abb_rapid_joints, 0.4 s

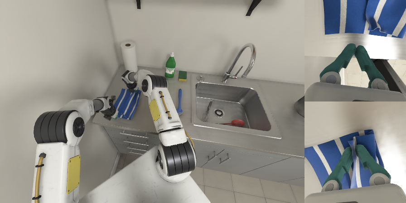R joints 23 70 25 59 -48 47 -120, 624 -319 939, 18 -24 -95, -72 -70 4, 2. L joints -30 52 2 85 2 32 -27, 491 -98 954, 14 -14 -98, -83 -55 -4, 0. Torso joints 762. Camera 6 -45 1658, 51 -35 -79, -57 -82 0
T_ROB_R: MoveAbsJ [22.9,70.0,24.6,59.3,-47.8,47.4,-119.6], vmax, fine, tool0;
T_ROB_R: g_MoveTo 1.5;
T_ROB_L: MoveAbsJ [-30.3,52.1,2.0,85.1,2.0,31.8,-27.0], vmax, fine, tool0;
T_ROB_L: g_MoveTo 0.0;
Set_torso [762.4];

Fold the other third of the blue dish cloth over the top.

T_ROB_R: MoveAbsJ [20.7,71.9,24.3,55.8,-48.0,48.0,-118.9], vmax, fine, tool0;
T_ROB_R: g_MoveTo 17.6;
T_ROB_L: MoveAbsJ [-30.3,53.0,1.4,82.1,2.3,34.1,-25.7], vmax, fine, tool0;
T_ROB_L: g_MoveTo 14.0;
